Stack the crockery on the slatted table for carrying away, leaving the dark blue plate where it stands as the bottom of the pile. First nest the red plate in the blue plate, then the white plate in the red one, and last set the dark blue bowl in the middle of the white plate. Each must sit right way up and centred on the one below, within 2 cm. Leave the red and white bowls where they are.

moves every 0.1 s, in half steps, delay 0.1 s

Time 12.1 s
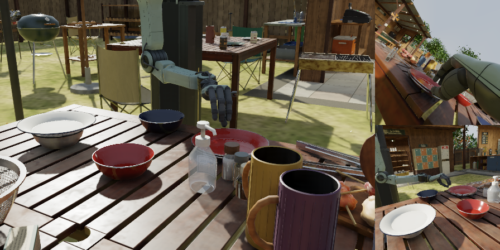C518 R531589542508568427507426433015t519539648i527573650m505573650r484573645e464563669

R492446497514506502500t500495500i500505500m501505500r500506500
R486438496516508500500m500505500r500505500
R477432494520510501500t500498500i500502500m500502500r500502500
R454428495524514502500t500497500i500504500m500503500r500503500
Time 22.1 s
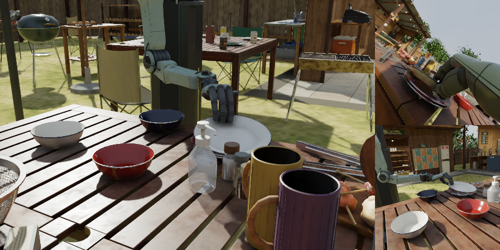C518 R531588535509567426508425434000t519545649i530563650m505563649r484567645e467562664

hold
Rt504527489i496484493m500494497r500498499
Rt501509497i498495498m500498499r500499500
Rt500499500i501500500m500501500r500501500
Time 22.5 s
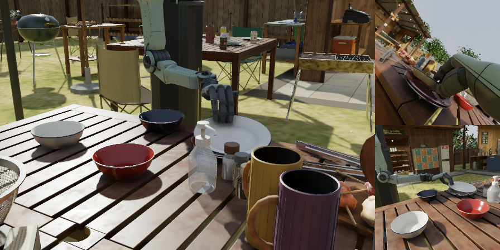C518 R531588535509567426508425434000t519545649i529564650m505564649r484567645e467562664

Ri501501500
Ri501501500m500501500r500501500
Rt500501500i500501500m500501500r500502500
Rt500498500i501503500m500503500r500503500
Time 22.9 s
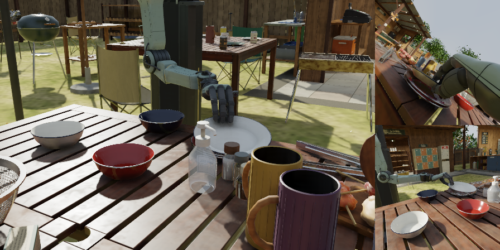C518 R531588535509567426508425434004t519542649i531565650m505565649r484569645e467562664

Rt500495499i500508499m500507500r500507500
Rt501495499i498507500
Rr500503500
R500500502i497502500m500502500r500499500
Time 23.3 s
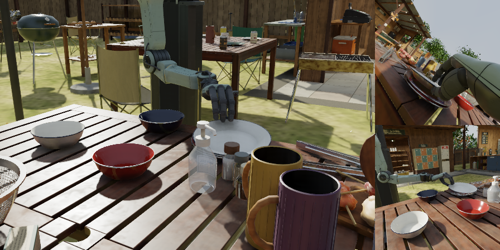C518 R531588535509567426508425434017t519536649i529572650m505572649r484575645e467562664

R498500512t500501499
R497498522t500502499
R496496526t500503499
R498496526t500503500
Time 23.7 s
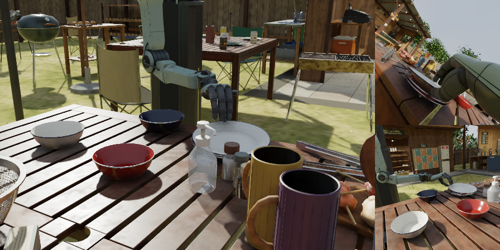C518 R530588539509566426508425434017t520536648i527573650m505572649r484573645e465563667

R498500526t500503500
R497500522
R498500512
R499500504
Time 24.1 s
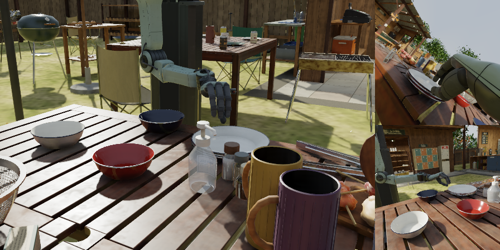C518 R530587543509566426508425434014t520539648i527573650m505572649r484573645e462563670

hold
hold
R500482498506502501500
R498462498510504501500t500497500i500503500m500504500r500504500
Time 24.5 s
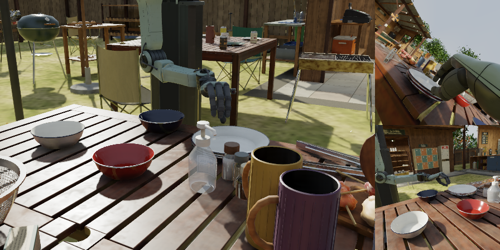C518 R530586543508568427507426433014t520539648i527573650m505572649r484573645e462563670

R496446501516508500500t500495500i500505500m500506500r500506501
R491436503520510501500t500498500i500502500m500502500r500502500
R487430508522514501500t500497500i500503500m500503500r500503500
R477432517526518502500t500495500i500505500m500505500r500504500
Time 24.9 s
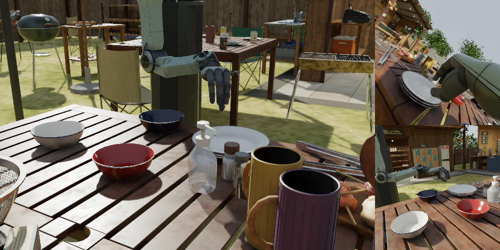C518 R528573545502577437502437423022t520536648i527577650m505577649r484577645e465563667

R470440528526522500500r500505500
R460452534524524500500t500498500i500501500m500501500r500501500
R454468540522528499500t500497500i500503500m500502500r500503500
R449486543518530499500t500496500i500503500m500503500r500504500
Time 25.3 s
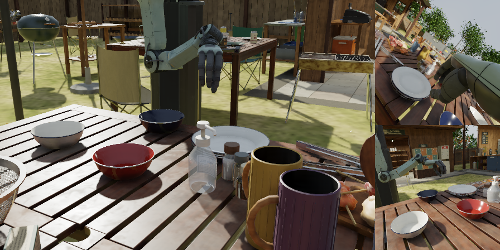C518 R519563553494588453487452413030t519531648i527581650m505581649r484581645e468562664

R445502546514532498500i500504500r500504500
R442518552512534498500
R439534554508536499500
R437546553504538501500
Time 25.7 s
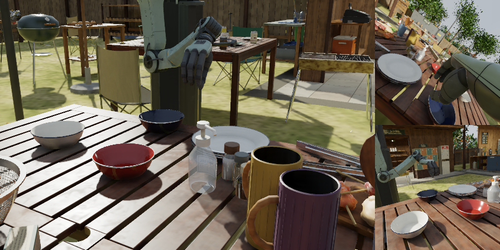C518 R506567564486592463465461415038t519528648i527585650m505584649r484585645e465563667

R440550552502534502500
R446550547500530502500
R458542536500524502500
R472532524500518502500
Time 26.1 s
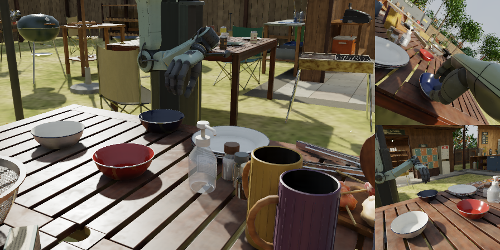C518 R495577575478592467447461425038t519528648i527585650m505584649r484585645e459563673

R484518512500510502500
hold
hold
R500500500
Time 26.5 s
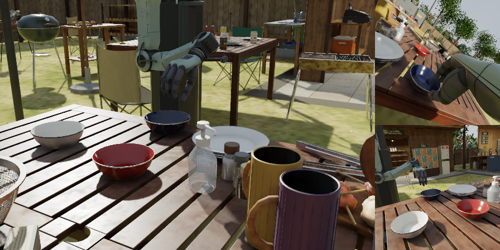C518 R493579576476592468444460427038t519528648i527585650m505584649r484585645e458563674

hold
hold
R507500495500496500500
R514502490500490500500
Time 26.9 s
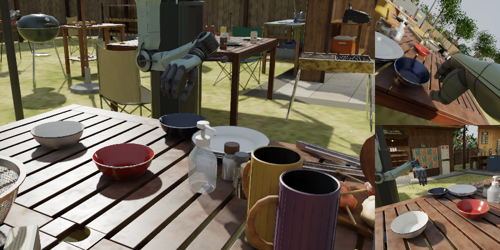C518 R493579576476592468445460426038t519528648i527585650m505584649r484585645e458563674

R523504481498482502500
R528508476498478502500
R526526476498478500500
R520542477496482499500t500501500i500499500m500499500r500499500
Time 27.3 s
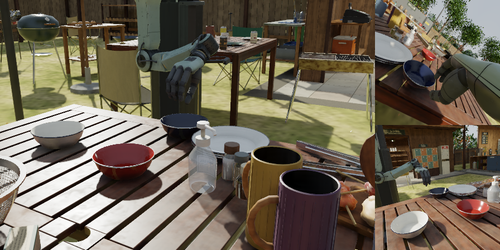C518 R499582571480591464457459420038t519528648i527585650m505584649r484585645e458563675

R509550481496490501500t500500501i500499500m500501500r500497500
R500550486t501508499i500496499m500498500
R495540491t500500501i500499500m500499500r500499500
R495528493t500501500i500501500m500501500r500499500
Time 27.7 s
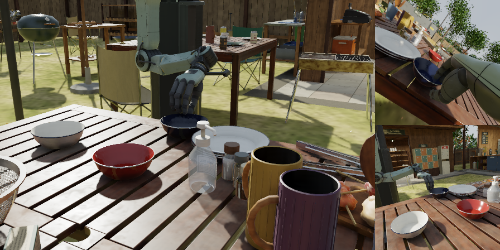C518 R500592567481590462461457418032t520532648i527582649m505584649r484583645e457563676

R498514498t500503500i500498500m500499500r500496500
R500506500t500507499i500496500m500498500r500499500
Rt500507499
Rt500507499i500496500m500497500
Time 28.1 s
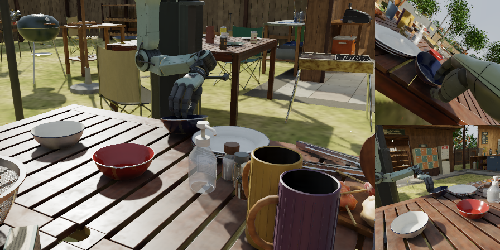C518 R499594567481590461461457419026t520536648i527579650m505582649r484581645e457563676

Rt500495501i500502501m500499501r500501501
Rr500501501
Ri500503500
Rm500500499r500501501
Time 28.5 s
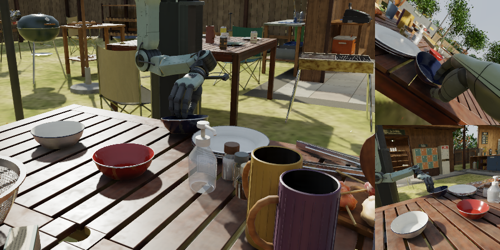C518 R499594567481590461461457419031t520532649i527581650m505582650r484581645e457563676

Rr500501500
R500488500t500496500i500504500m500503499r500505500
R502470500t500495500m500505500r501507500
R502454502t500496500i500504500r501507500
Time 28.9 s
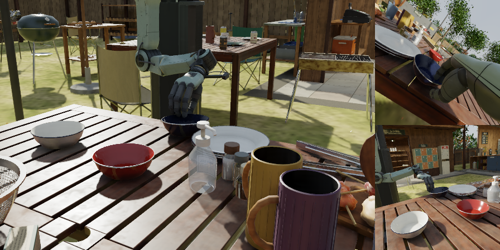C518 R499591567481590461461457419037t520528649i527584650m505585650r484586646e457563676

R502448502502498498500m500502500r500502500
R511468496500490500500r500499500
R518500489498482502500t500503500i500499500m500499500
R514530486498482502500t500504500i500496500m500495500r500496500
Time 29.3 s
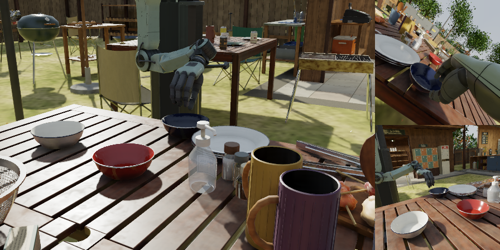C518 R502585566484590460467457416040t519527649i527586650m505587650r484587646e457563676

R508546485498486500500r500495500
R504544486t500503500i500499500m500499500
R499534492500496500500t501512497i500494499m500498499
R499518496t500501500i500499500m500499500
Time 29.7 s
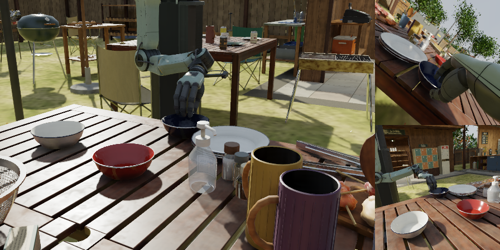C518 R503593563487590459473457414030t520533648i527582650m505583649r484583646e456563677

R498508500t500507498i500495499m500497499
Rt499494502i500502501m500500501
Rt500495501
Rt500496501i500501501m500500501r500498500
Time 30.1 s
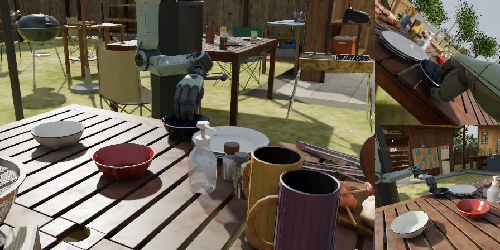C518 R503594563487590459473457414029t519533649i527580650m505582650r484583646e456563677

R505500505t500501500i500497500m500496500r500496500
R513500510t500507499i500496499m500498499r500493500
R511500508t500501500i500498500m500499500r500499500
Rt500503500i500496500m500497500r500498500
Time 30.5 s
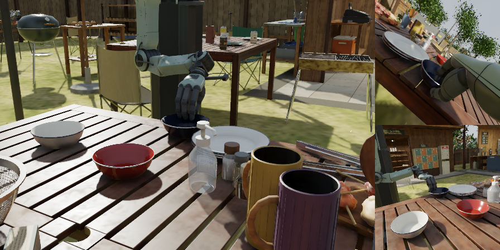C518 R505594565487590459473456414023t520536648i527577650m505579649r484578646e456563677

Rt500503500i500496500m500496500
Ri500495500m500495500r500499500
Rt500504500i500495500m500495500
Rt500503500i500495500m500495500
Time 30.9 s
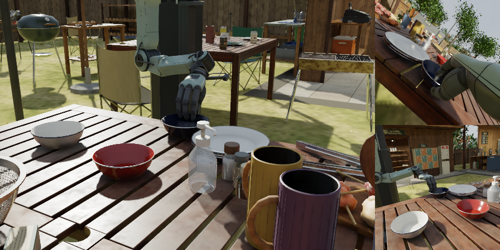C518 R505594565487590459473457414015t520539648i527572650m505574650r484577646e456563677

Rt500503500i500495500m500495500
Rt500503500i500495500m500495500
Rt499503500i500495500m500495500
Rt499503500i500498500m500495500
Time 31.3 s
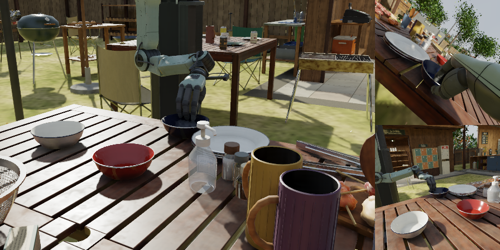C518 R505594565487590459473457414006t520543648i527567650m505568650r484577646e456563677

Rt500503500i500500499m500495500
Rt500504500m500496500
Ri500501500m500499500
Rt500503499i500499500m500498499r500499500
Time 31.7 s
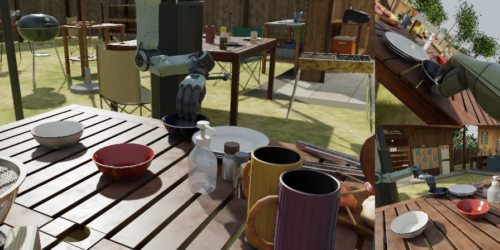C518 R505594565487590459473457414001t519545649i527567650m505564651r484577646e456563677

Rt502515494i499491497m500494497r500497499
Rt503527488i499484493m501490495r500496499
Rt504531485i499482492m501489494r500495498
Rm501488494r500496499
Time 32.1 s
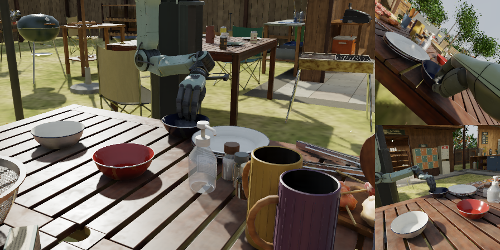C518 R505594565487590459473457414000t520548647i527565649m505564650r484575645e456563677

R500496500
R500482500
R500464500i499482492
R500440500498500500500
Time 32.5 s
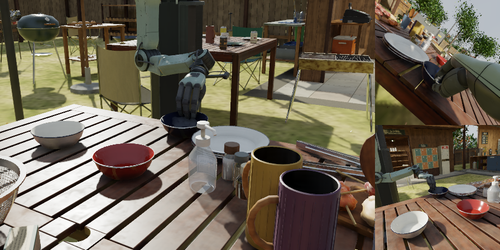C518 R505590565487590459473457414000t520549647i527566649m505563650r484573645e456563676

R503420496
R513412484496494501500
R525418467496488501500t503528487i500479491r500498500
R539444445496482501500
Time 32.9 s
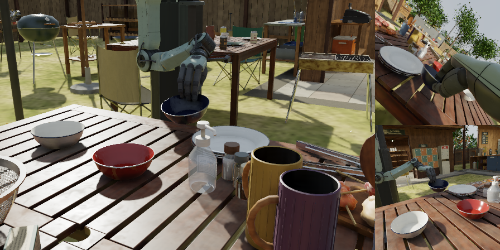C518 R508573561489589456477455414000t520549647i525566650m505563650r484572645e460563672

R553474427494474501500
R559498420494470501500t503527487r500497499
R559512418494470499500
R556520423496472499500
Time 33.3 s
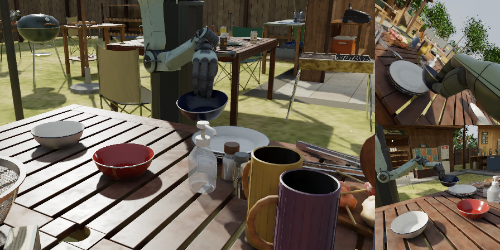C518 R520571544497588452496452412000t520550647i524567650m505562650r484570644e468562662

R551522431496474499500
R538518447496480497500
R523512467496486497500t502527488i503478490m501490495
R512508486
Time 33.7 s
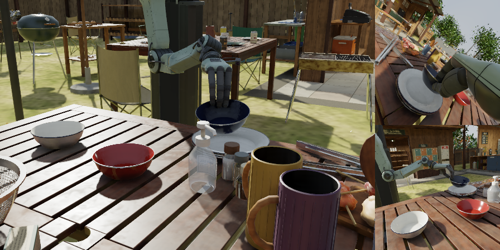C518 R529574531505587451509451413000t521549647i527567650m505562650r484570644e473561654

R503502496
Rt498529486i491484492
hold
hold
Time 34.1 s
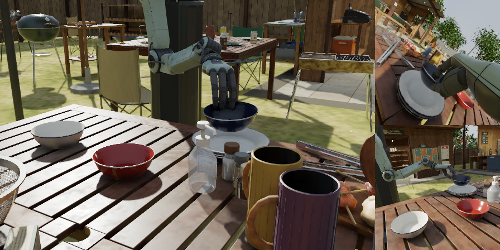C518 R530575531505587451510451414000t520548647i531566650m505562650r484572645e473561654

Rt502529486i495481491
R500504500
R502516498
R503528496t502527487i500479490m501490494r500497499
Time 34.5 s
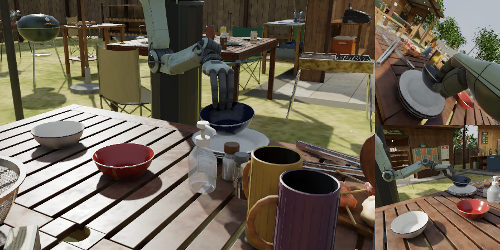C518 R530577531506587451509451414000t519549647i525567650m505562650r484570644e473561654

R503536494
R503540496
R502538498
R500534498
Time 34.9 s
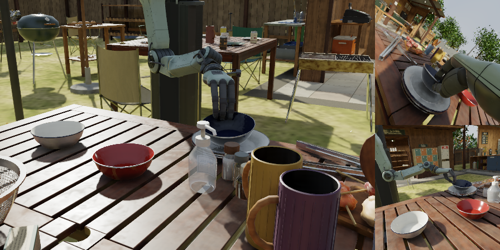C518 R531585530505587451510451414000t519549647i528566650m505562650r484570644e472561654

R500526500
R500516500
R500508500
hold
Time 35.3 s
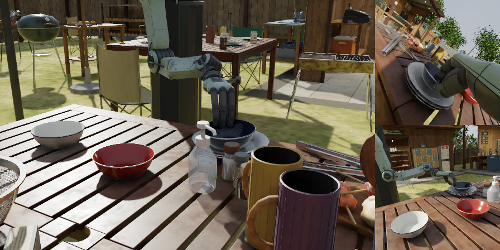C518 R531589530506587451510450414000t519548647i528565649m505562649r484570644e472561655

hold
Rt501523491i499484493m501492496
Rt500509497i499494498m501497499r500499500
Rt500499500i500501500m500501500r500501500
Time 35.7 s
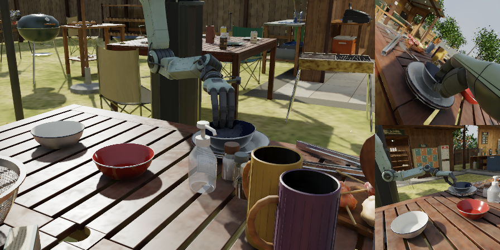C518 R531589530505587451510450414000t519548647i528566649m505562650r484570644e472561655

hold
Ri500501500r500501500
Rt500500499i500501500m500501500r500501500
Rt500499500i500503500m500503500r500503500
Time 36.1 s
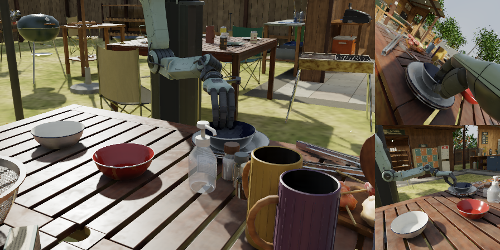C518 R531589530505587451510450414001t519545648i527567650m505564650r484572645e472561655

Rt500498500r500503500
R500498500t500499500i500501500m500501500r500502500
R500486502t500496500i500504500m500505500r500504500
R499470506t500497501i500502500r500502500
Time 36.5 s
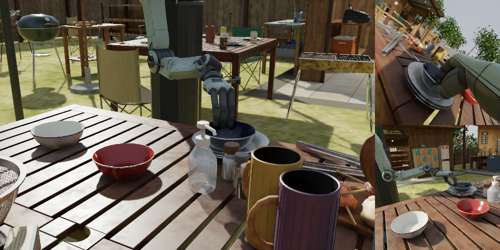C518 R531588530506587451510450414006t519544647i528570650m505567650r484575645e472561655

R499452510502500500500t500494501i500505500m500508500r500505501
R498436514t500496501i500502500m500504500r500503501
R499422518506500501500t500494500i500505500m501506500r500506501
R499412522508500501500t500497500i500502500m501502500r500502500
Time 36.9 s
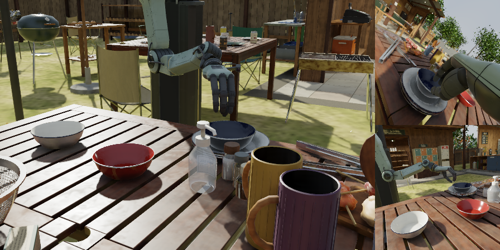C518 R530575533505588452510452413017t519538648i528574649m505574650r484580645e473561655

R499412522508500501500t500495500i500505500m500504500r500505500
R497422522508500501500t501497500i500503500m500502500r500502500
R498442516506500501500t501494500i500506500m500505500r500505500
R500462510506500501500t500493500i500507500m500507500r500507500
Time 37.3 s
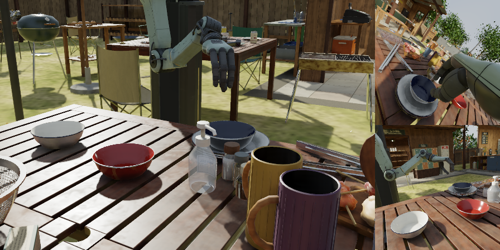C518 R530558538505590457510456411027t520533648i528580649m505578650r484585646e475560651

R499482504t500490500i500510500m500510500r500510500
R500494502t500489500i500511500m500511500r500511500
Rt500488500i500511500m500511500r500511500
Rt500492500m500508500
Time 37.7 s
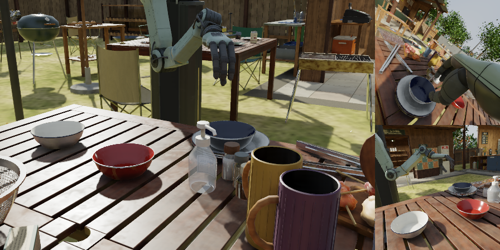C518 R530556538505591458510458410052t519520648i528592650m505591650r484597646e476559650

Rt500496500r500503500
Rr500499500
Rr500498500
Rr500497500
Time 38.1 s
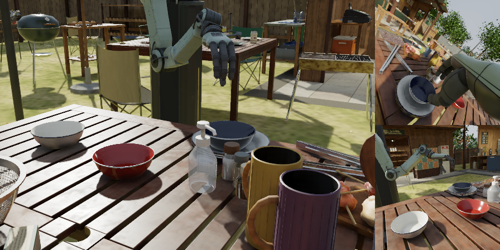C518 R530556538505591458510458410060t519516648i528596649m505596650r484600646e476559650

Rr500497500
hold
hold
hold
